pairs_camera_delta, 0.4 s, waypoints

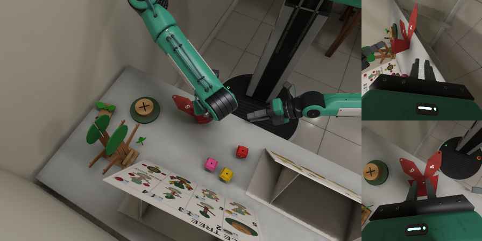R 85 -53 897, -11 -5 99, 98 -18 10, 22. L 269 -12 959, -82 20 53, 56 41 72, 15. Base. Camera 888, 1 -45 -89

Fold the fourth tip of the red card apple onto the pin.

R: position x=+2 y=+4 z=+23 rotation rx=-0.4 ry=-0.1 rz=+0.0 | L: position x=+0 y=+0 z=+1 grip=+1 | base forward=+0 left=+0 turn_left=+0.0
